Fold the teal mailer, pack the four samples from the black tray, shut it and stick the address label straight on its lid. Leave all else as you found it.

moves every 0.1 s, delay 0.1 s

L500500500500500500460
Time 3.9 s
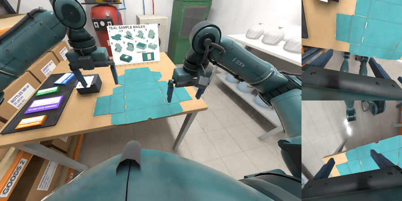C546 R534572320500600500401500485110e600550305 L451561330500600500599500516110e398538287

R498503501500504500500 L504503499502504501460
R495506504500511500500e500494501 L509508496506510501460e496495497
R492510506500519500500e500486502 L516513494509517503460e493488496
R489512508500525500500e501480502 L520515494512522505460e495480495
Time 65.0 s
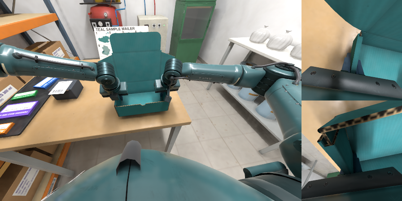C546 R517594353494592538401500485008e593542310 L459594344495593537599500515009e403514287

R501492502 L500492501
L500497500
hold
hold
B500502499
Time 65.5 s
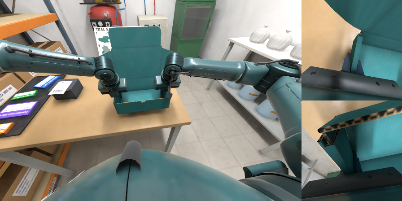C546 R517592353494592538401499484008e593541310 L459591344494593537599500516009e403513286

B502506495
B505511490
B508517485
B510522480
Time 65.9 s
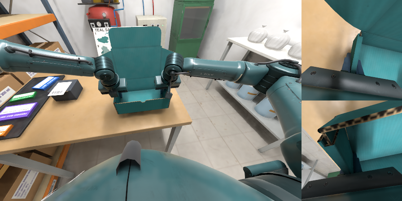C546 R517592353493592538401499484008e593541310 L459591344494593537599500516009e403513286

B511527476
B513530473
B515534470
B516536468
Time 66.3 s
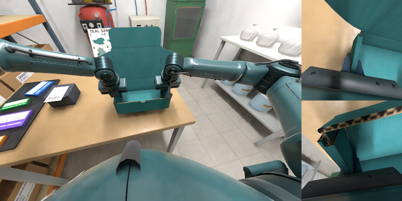C546 R517592353493592538401499484008e593541310 L459591344494593537599500516009e403513286

B516537466
B516536466
B516536467
B516534469
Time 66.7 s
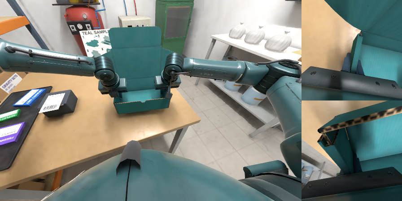C546 R517592353493592538401499484008e594541311 L459591344494593537599500516009e404513285

B514531472
B512527475
B510524479
B508519483
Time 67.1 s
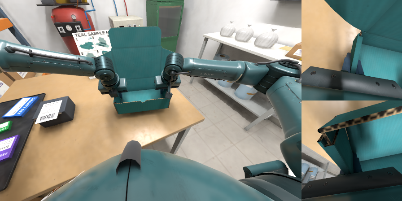C546 R517592353493592538401499484008e593541310 L459591344494593537599500516009e403513286

B505513489
B503507494
hold
hold
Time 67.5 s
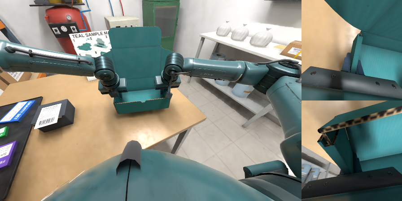C546 R517592353494592538401499484008e593541310 L459591344494593537599500516009e403513286

hold
hold
hold
R502504502500500500500 L502504501500500500500
R504509503 L504509502
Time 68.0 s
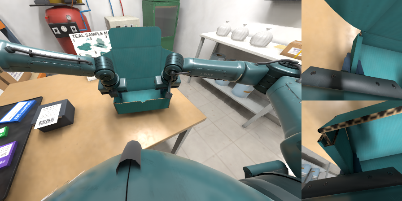C546 R517593353493592538401499484008e593542310 L459592344494593537599500516009e404513287

R505516504 L506514504
R505519504 L505517505
R504521503 L504520504
R502519502 L502519503
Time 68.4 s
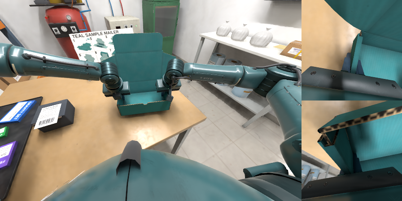C546 R519600355493592538401499484008e594545309 L461599346494593537599500516009e406517290

R500515501 L500515501
R500510501 L500510501
R500505500 L500505500
hold
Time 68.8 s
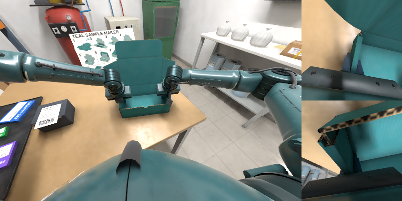C546 R520605355493592538401499484008e594547309 L462604346494593537599500516009e407520291

hold
hold
R500499499500500500515 L500499500500500500514
R501497499500500500509 L500497499500500500509
R501496499 L500496498
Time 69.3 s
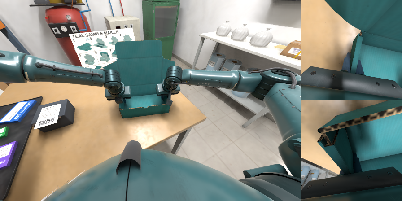C546 R520605355493592538401499484010e594547309 L461604346494593537599500516014e407520291

R500493497 L501493497
R500479490 L503479491e498484494
R501462484 L504463485e496475489
R503452480 L504452482e493471485
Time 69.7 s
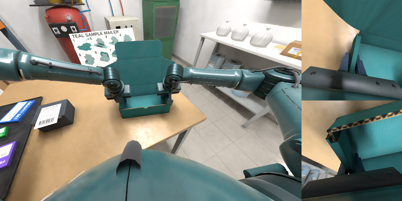C546 R520600353493592538401499484017e595545309 L462599344494593537599500516018e406517289

R504453481499502500518 L501452482e491474483
R506465490497510504500 L491462485e486480481
R508477498494519509500 L480474486499501500500
R509483503492524511500 L465488480497507502500
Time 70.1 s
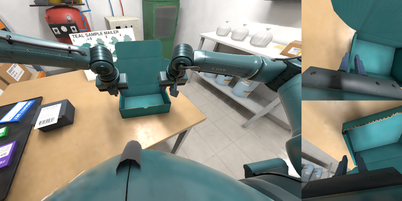C546 R522581346493593536400495494035e598537307 L460579337494593537599500515018e399506280

R508484504492526511500 L453497472495513504540
R507483504492526510500 L446504467493516505540e456509457
R506483503492526509500 L445507466493516505540e459513453
R507484503492525508500 L446506468493517505540e462517450
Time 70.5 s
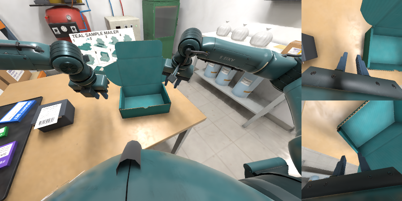C546 R525574348490595528407481532035e600536306 L441578325496595531600505497036e382509263

R507484504492525508500 L446505469493517505540e467522450
R508483504491526508500 L445505468493517504540e470528446
R508484503491526507500 L445505466494517504540e474536443
R508484503491526506500 L444506466494517504540
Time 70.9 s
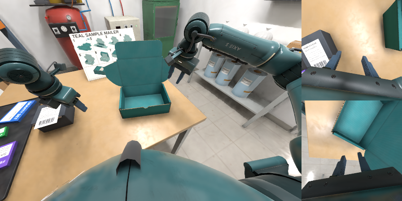C546 R528567349488597520428477566035e600533306 L419580311497597524596509472072e369521240

R508484504491526506500 L443506467493518504534
R509484504491526506500 L444506468493518503500
R509484504491527505500 L444504467493517503500
R509483505491527504500 L444503466494517503500
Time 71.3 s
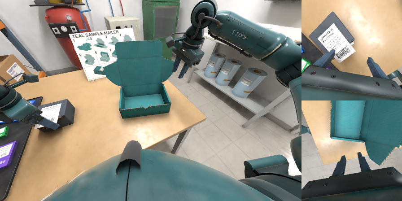C546 R532561350486598512460483590035e599531306 L396582297499599516585509448108e366536218

R508482507490526504500 L445502466494517502500
R509480513490526504500 L444503466493518502500e507526470
R511478520491524503500 L443504466493518502500
R513479533494517501500e482483508 L442506465494517501500
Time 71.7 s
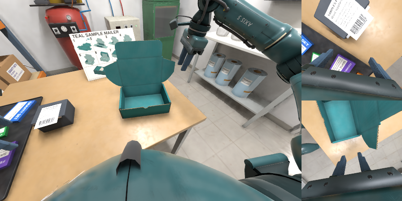C546 R535554353483598505493494600035e598529307 L376583285499600509571507430110e368545207

R513481542496509500500e475476509 L444507465494516501500
R510484538499504500500e475478508 L456506471495514501500e504501488
R507488527 L469504481496510501500e501497495
R504494514 L484501491498505501500
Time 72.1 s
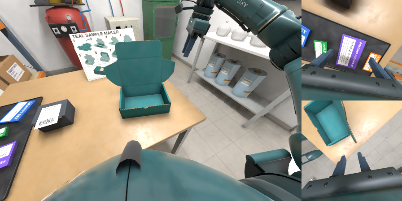C546 R540545369482598501511501599035e587519311 L353586271501600501551501414110e371550199

L493500497
hold
hold
L500510501
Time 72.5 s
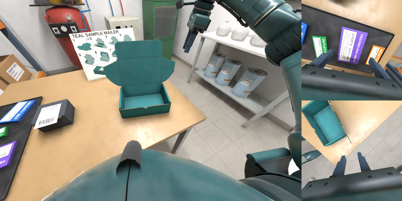C546 R541544371483598502511500599035e586519311 L350586269500600500549500413110e371550199

L500522502
L500534502
L499539502
L498535501e501503499
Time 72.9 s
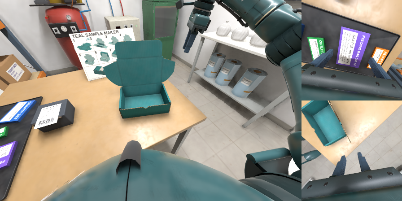C546 R541544372483598502510500599035e586519311 L350596270500600500549500413110e371549198

L499525500500500500476
L500513500
hold
hold
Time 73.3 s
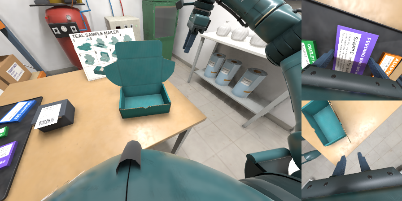C546 R541544371483598502510500599035e586519311 L350605270500600500549500413099e371550198

hold
hold
L501498501
L503484502
L507468504500501500500
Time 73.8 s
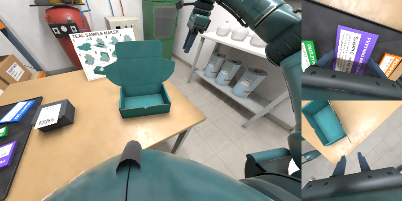C546 R541544371483598502510500599035e586519311 L350605270500600500549500413097e371550198

L520457511500502500500
L534455520500503500500
L548461527499504500500
L556472531499504500500
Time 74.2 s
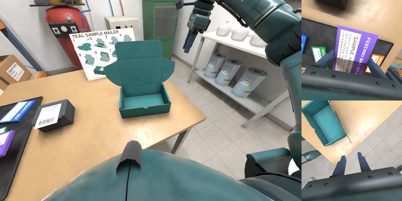C546 R541544371483598502510500599035e586519311 L363585278499600500545500411097e368545204

L559484532500504499500
L561490533500504499500
L561495533500504499500
L561498533500505499500e500469549
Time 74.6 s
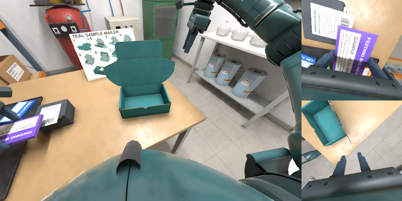C546 R541544371483598502510500599035e586519311 L388580291499600499540499408097e366535221

L560500531501505499500e505468551
L558499529501504500500
L559500529500504499500
L561499532500505499500
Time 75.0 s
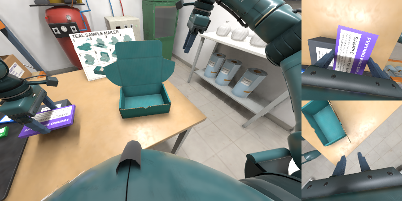C546 R541544371483598502510500599035e586519311 L413580303499600499534499406097e369523243

L560499533501505499500e528477559
L559499533501504499500e533480556
L559499533501504499500e538485554
L560499533500504499500e543489552
